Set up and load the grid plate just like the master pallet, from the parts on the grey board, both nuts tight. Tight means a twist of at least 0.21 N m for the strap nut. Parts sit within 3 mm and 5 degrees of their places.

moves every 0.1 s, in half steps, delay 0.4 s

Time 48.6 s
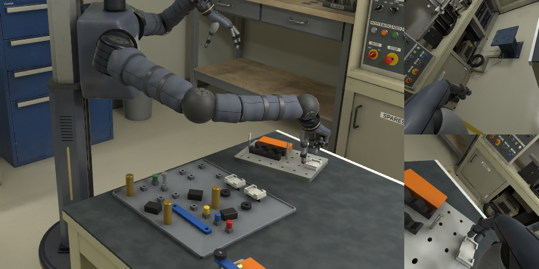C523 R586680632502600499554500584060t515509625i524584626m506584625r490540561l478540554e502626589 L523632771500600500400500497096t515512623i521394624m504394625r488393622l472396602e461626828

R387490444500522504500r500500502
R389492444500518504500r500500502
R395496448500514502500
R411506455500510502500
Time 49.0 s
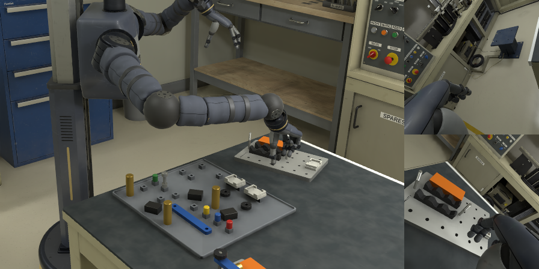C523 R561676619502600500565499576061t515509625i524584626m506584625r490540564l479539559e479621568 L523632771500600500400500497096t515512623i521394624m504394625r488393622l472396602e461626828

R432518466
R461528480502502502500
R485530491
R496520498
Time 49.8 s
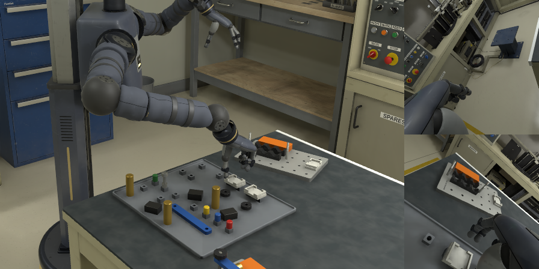C523 R530681603500600501575500566061t515509625i524584626m506584625r490540566l479539560e444609557 L523632771500600500400500497096t515512623i521394624m504394625r488393622l472396602e461626828

R500520500t500505500m500495500
R500528500i500495500m500495500
R500530500t500501500i500499500m500499500
R500524500t500509499i500495499m500496499r500500499l500500499
R498516500t500502500i500498500m500498500r499500500l501500500
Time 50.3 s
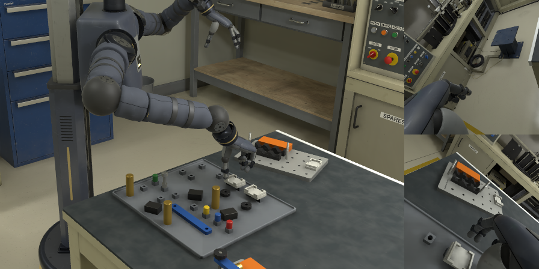C523 R530682603500600501575500566059t515510625i524583626m506584625r490540566l479539560e444609557 L523632771500600500400500497096t515512623i521394624m504394625r488393622l472396602e461626828

R500508500t500509499i500495500m500495499r500500499l500500499
Rt500497500i500502500m500501500r500500501l500500501
Ri500502500
hold
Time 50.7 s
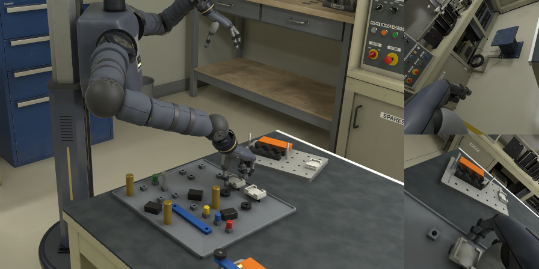C523 R530688603500600501575500566045t515517624i524577625m506578625r490540565l479539559e446611557 L523632771500600500400500497096t515512623i521394624m504394625r488393622l472396602e461626828

Rt500504500i500496500m500496500
Ri500495500
Ri500495500m500496500
Rt500504500i500495500m500496500
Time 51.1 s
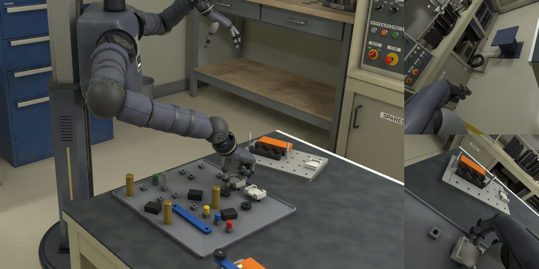C523 R530689603500600501575500566047t515516624i524578625m506578625r490540566l479539560e446611557 L523632771500600500400500497096t515512623i521394624m504394625r488393622l472396602e461626828

Ri500495500m500496500
Rt500503500i500495500m500496500
Rt500501500i500499500m501500500
Rt500509498i499496499m500497499r500500498l500500498
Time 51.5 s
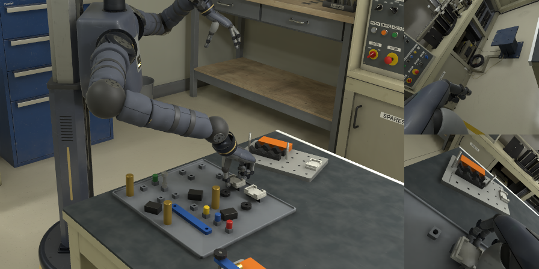C523 R530689603500600500575500566038t515520624i524573625m506574625r490540566l479539560e446611557 L523632771500600500400500497096t515512623i521394624m504394625r488393622l472396602e461626828

Rt501518496i499492498m500493498r500500497
Rt502523494i499489497m499490497r500500497l501500497
R500496500t502521494i499489497r500500497
R500484500t502522494i498487497m499489496r500500497l501501497
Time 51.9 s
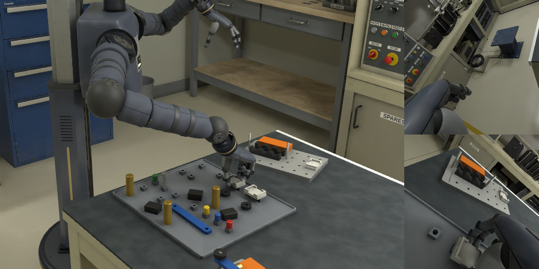C523 R530689603500600500575500566035t515521624i524570626m506571625r490540566l479539560e446611557 L523632771500600500400500497096t515512623i521394624m504394625r488393622l472396602e461626828

R502472504r500500497
R515458515r500500497l500500498
R534450530498498500500r500501497l500500498
R559456551498496500500
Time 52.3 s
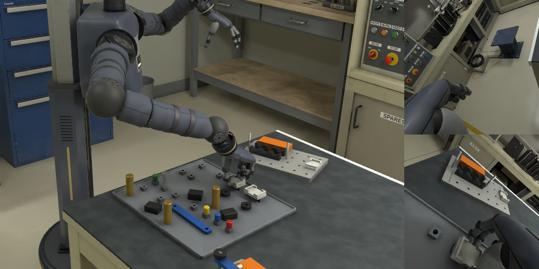C523 R530688603500600500575500566032t515524624i524570625m506570625r490540562l479539557e446610557 L523632771500600500400500497096t515512623i521394624m504394625r488393622l472396602e461626828

R576464566500494500500r500501498l500501498e585528515
R584468573500490500500e600524524
R586470573500488500500
R584472575500486500500m500490497r499501499l500501499
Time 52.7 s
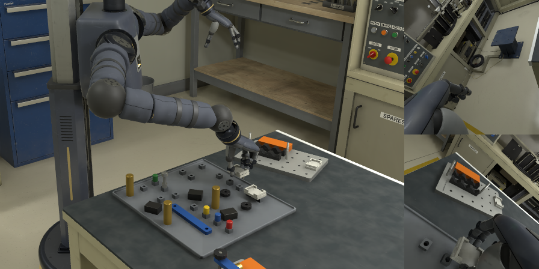C523 R534680607500600500575500566032t515523624i523570625m506570625r490540559l479540554e448611557 L523632771500600500400500497096t515512623i521394624m504394625r488393622l472396602e461626828

R584470575500484498500
R584474575500482498500
R584480575500482498500r500502499l500500499
R586492575500486498500
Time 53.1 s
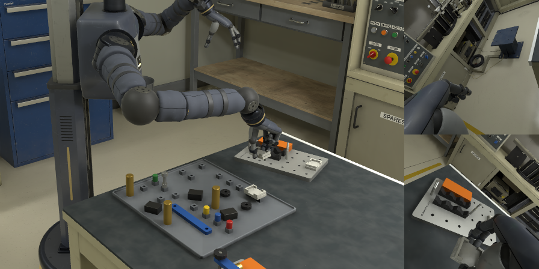C523 R552673622499600500570500571032t515523624i523570625m506570625r490541557l478541552e469617563 L523632771500600500400500497096t515512623i521394624m504394625r488393622l472396602e461626828

R584506573500488498500
R574532566500490500500
R561552555500494498500e552520575
R540564534500496498500e531522554
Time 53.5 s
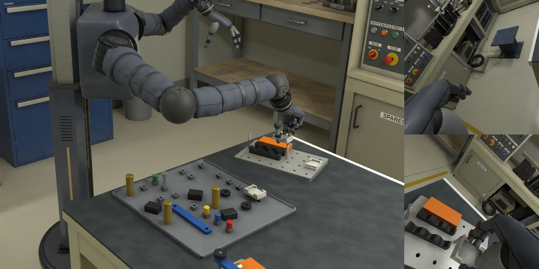C523 R570667639500600500560500580032t515523624i523570625m506570625r490542556l478542551e491621577 L523632771500600500400500497096t515512623i521394624m504394625r488393622l472396602e461626828

R519564515
R506552504500498498500
R502534500
R502516498
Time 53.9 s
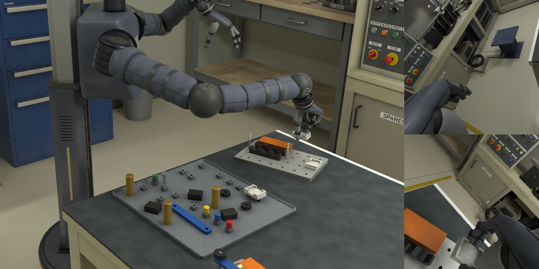C523 R587673655499600500553500585032t515523624i523570625m506570625r490543556l478542551e507624595 L523632771500600500400500497096t515512623i521394624m504394625r488393622l472396602e461626828

hold
R498500500
hold
hold
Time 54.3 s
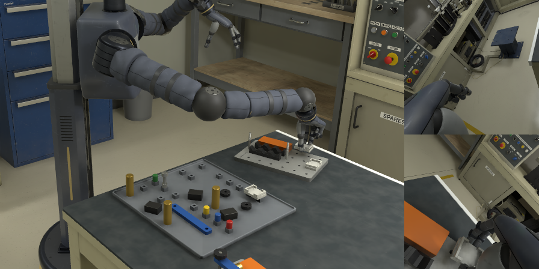C523 R590685657500600500552500586032t515523624i523570625m506570625r490543556l478542551e509629601 L523632771500600500400500497096t515512623i521394624m504394625r488393622l472396602e461626828

R500504500502500502500
R498508500
R498510500502500502500
R500508500
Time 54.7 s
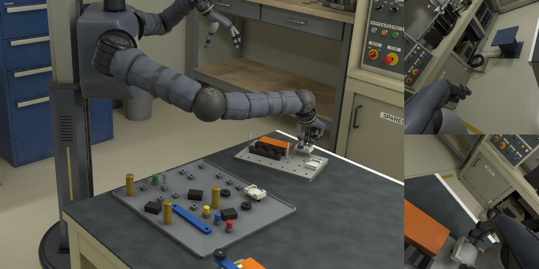C523 R590685657500600500552500586032t515523624i523570625m506570625r490543556l478542551e509629601 L523632771500600500400500497096t515512623i521394624m504394625r488393622l472396602e461626828

R500508500
R500506500
R500506500
R500508500
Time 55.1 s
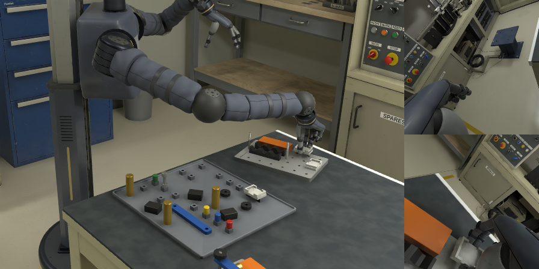C523 R589687657499600501552499586032t515523624i523570625m506570625r490543556l478542551e509630601 L523632771500600500400500497096t515512623i521394624m504394625r488393622l472396602e461626828

hold
hold
Rt501520495i499489497m500491497
R498498500t500509498i500495499m500496499
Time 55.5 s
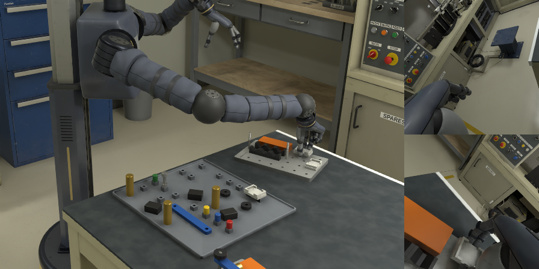C523 R589688657499600502552499586032t515523624i523570625m506570625r490543556l478542551e509632602 L523632771500600500400500497096t515512623i521394624m504394625r488393622l472396602e461626828

Rt500499500i500501500m500501500
R500496500t500498500i500502500m500502500
R500484500t500498500i500503500m500503500
R498472496500502500500t500497500i500504500m500504500
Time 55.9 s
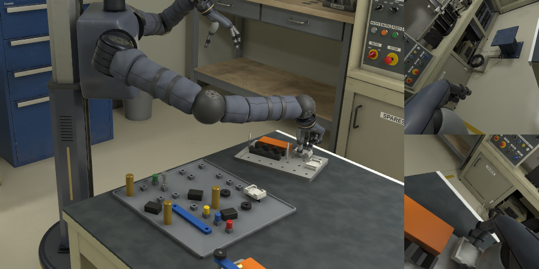C523 R589689657499600501552499586032t515523624i523570625m506570625r490543556l478542551e509632602 L523632771500600500400500497096t515512623i521394624m504394625r488393622l472396602e461626828

R485462477500508500500t500491500i500509500m500509500r500499502l500499501
R469456456500516500500t500487500i500513500m500512500r500498506l501498505
R454464431500532500500m500510500r500499504l500499504e445470413
R443480415500546500500r500497504l501499503
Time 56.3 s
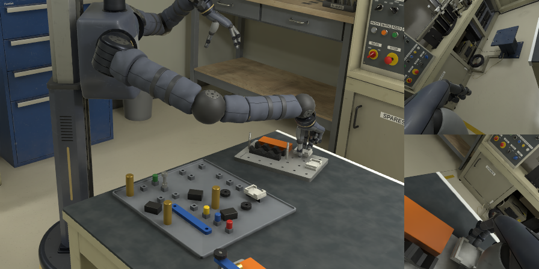C523 R589687657499600501552499586037t515521624i523572626m506572625r490543556l478542551e508631601 L523632771500600500400500497096t515512623i521394624m504394625r488393622l472396602e461626828

R443490419500554502500r500498504l501498503
R452494433500556502500l501499503
R461494444500556502500
R465494450500558500500r500500502l500500502
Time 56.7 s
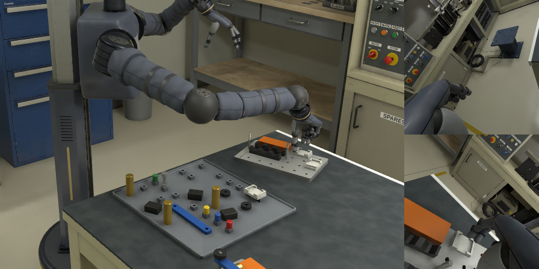C523 R583679647499600501563500577061t515509624i523585626m506585625r490542560l478540555e501626588 L523632771500600500400500497096t515512623i521394624m504394625r488393622l472396602e461626828

R467496452500558500500
R467496452500558502500r500501501l500500501
R467496454500558502500r500501501
R469496454498558502500
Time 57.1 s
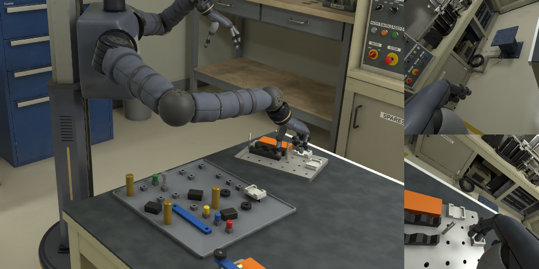C523 R572677631500600501590500544064t515507624i523586626m506586625r490540564l479539558e486622573 L523632771500600500400500497096t515512623i521394624m504394625r488393622l472396602e461626828

R467496452498558502500
R465496450500558500500e483490491
R463496444500558500500
R458496438498556502500
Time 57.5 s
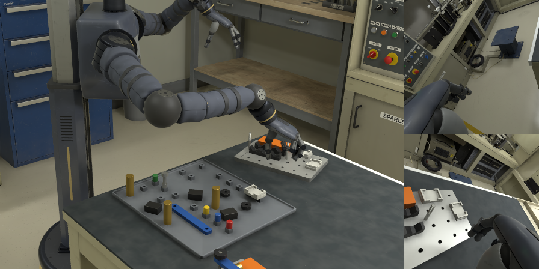C523 R564676619500600501600500496064t515507624i523586626m506586625r490540566l478539559e477620567 L523632771500600500400500497096t515512623i521394624m504394625r488393622l472396602e461626828

R450496429498554502500
R445498421498550502500
R450510429500536502500
R461522442500524502500
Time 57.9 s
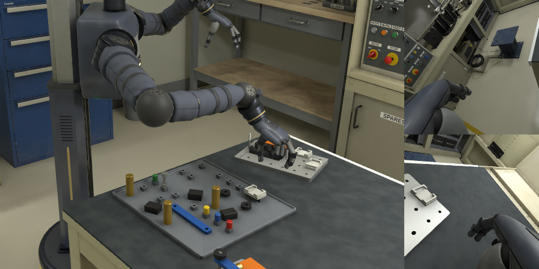C523 R558675609501600501591500458064t515507624i523586626m506586625r490540566l478539559e474619565 L523632771500600500400500497096t515512623i521394624m504394625r488393622l472396602e461626828

R478528467500514502500
R491526488
R498516498
hold
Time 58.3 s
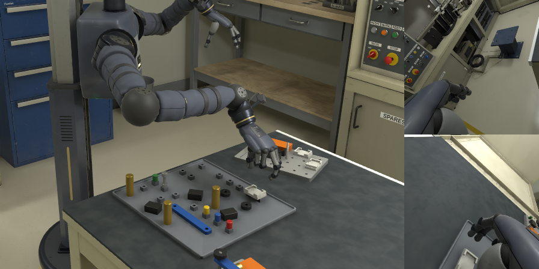C523 R547675592500600500570500428064t515507624i523586626m506586625r490540566l478539559e465617561 L523632771500600500400500497096t515512623i521394624m504394625r488393622l472396602e461626828

hold
R500500500
R500502500
R500510500
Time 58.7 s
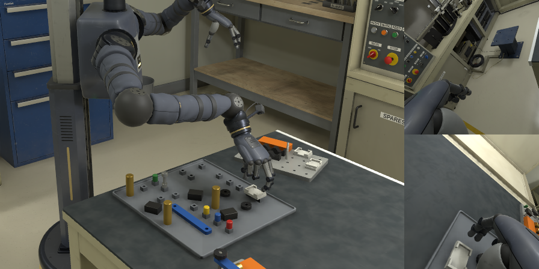C523 R544680588500600500565500424064t515507624i523586626m506586625r490540566l478539559e462617560 L523632771500600500400500497096t515512623i521394624m504394625r488393622l472396602e461626828

R498520500500498498500
R498526500
R500528500
R500524500
R500516500
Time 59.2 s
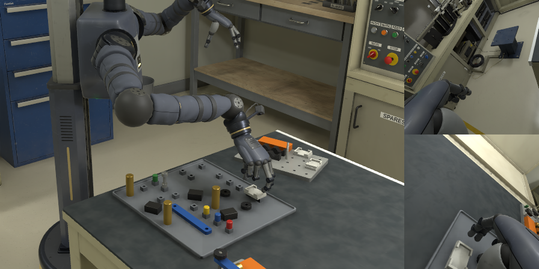C523 R544681588500600500565500424064t515507624i523586626m506586625r490540566l478539559e462617560 L523632771500600500400500497096t515512623i521394624m504394625r488393622l472396602e461626828

hold
R500502500
hold
hold
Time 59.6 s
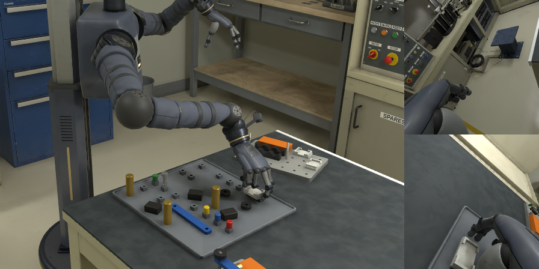C523 R543687588500600500566500425064t515507624i523586626m506586625r490540566l478539559e462619561 L523632771500600500400500497096t515512623i521394624m504394625r488393622l472396602e461626828

Rt500505500i500497500m500496500
Rt500506500i500496500m500495500
Rt500506500i500496500m500495500
Rt500505500i500495500m500495500
Rt500504500i500495500m500495500
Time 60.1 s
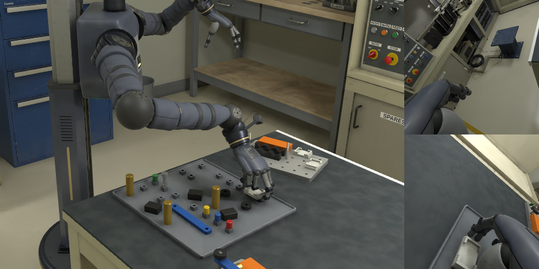C523 R544688588500600500566500425064t515507624i523586626m506586625r490540566l478539559e463619561 L523632771500600500400500497096t515512623i521394624m504394625r488393622l472396602e461626828

Rt500499500i500495500m501500500
Rt500504500i500499500m500499500
Rt501514499i500496499m500495499r500500498l501501498
Rt502523497i499492499m500490498r500500497
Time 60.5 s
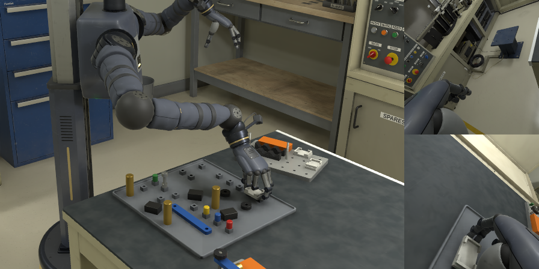C523 R544688588500600500566500425052t515513624i523580626m506580625r490540566l478539559e463619561 L523632771500600500400500497096t515512623i521394624m504394625r488393622l472396602e461626828

Rt502523495i499489498m500489497r500500497l501501497
R500498500t502523495i499487498m500487497r500500497
R500484500r500500497l500500498
R502470504r500500497l500500498
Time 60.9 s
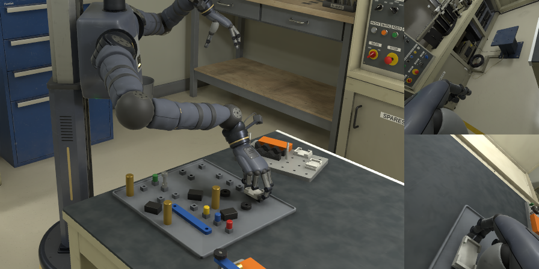C523 R544688588500600500566500425050t515515624i524580625m506580625r490541565l479539558e463619561 L523632771500600500400500497096t515512623i521394624m504394625r488393622l472396602e461626828

R519460519500498500500r500500497l500500498
R540458540500496500500e543500514
R564472560498488502500r500501497l500501498
R582486575498482502500
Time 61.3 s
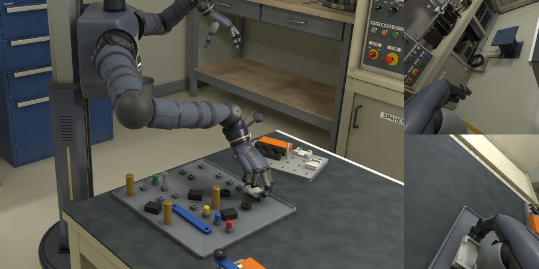C523 R544686588500600500566500425048t515515624i524579625m507579625r490540561l479540555e462619561 L523632771500600500400500497096t515512623i521394624m504394625r488393622l472396602e461626828

R589492583500476500500
R587494583500474498500r500501499l500501499
R583496581500476498500e575510554
R579500578500480500500e571506558
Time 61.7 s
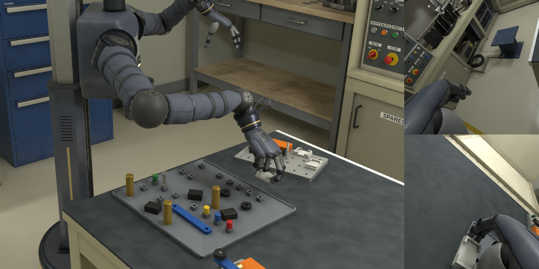C523 R554679598500600500571500429048t515515624i524579625m507579625r490541558l479540553e471619564 L523632771500600500400500497096t515512623i521394624m504394625r488393622l472396602e461626828

R568512562500486498500r499501499l500500499
R549524547500492498500
R525530525
R508528508
